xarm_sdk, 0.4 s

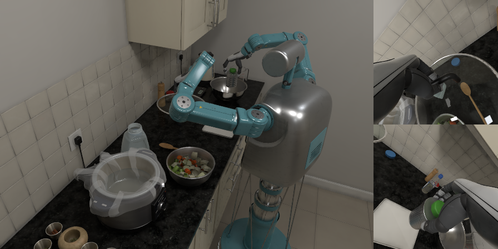R 433 -150 1261, 0 0 -100, 98 18 0, 59, tips 16 9 125, 22 82 125, 4 84 125. L 454 236 1253, 0 0 -100, -87 -50 0, 0, tips 14 -41 123, 21 -49 125, 3 -47 123. Base. Camera -443 1200 1947, 56 -62 -55, -73 -68 3
right.set_servo_cartesian([432.7, -150.2, 1260.8, 179.9, -0.1, 100.2])
right.set_gripper_position(521)
right.move_thumb(15.6, 9.2, 124.5)
right.move_index(21.7, 82.1, 125.4)
right.move_middle(4.3, 84.0, 125.3)
left.set_servo_cartesian([453.5, 236.5, 1253.4, 179.8, 0.1, -60.1])
left.set_gripper_position(0)
left.move_thumb(14.1, -41.4, 122.6)
left.move_index(20.7, -49.3, 124.5)
left.move_middle(3.3, -47.2, 122.8)
base.move(0.0, 0.0, 0.0)

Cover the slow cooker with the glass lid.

right.set_servo_cartesian([431.7, -149.8, 1261.9, 179.8, 0.0, 100.2])
right.set_gripper_position(388)
right.move_thumb(19.0, 51.2, 113.5)
right.move_index(20.3, 55.4, 119.5)
right.move_middle(5.3, 69.4, 122.2)
left.set_servo_cartesian([452.6, 236.8, 1255.6, 179.8, 0.0, -60.1])
left.move_thumb(23.5, -75.5, 103.6)
left.move_index(18.7, -22.2, 108.2)
left.move_middle(4.6, -41.1, 119.3)
base.move(-45.2, 107.1, 4.0)
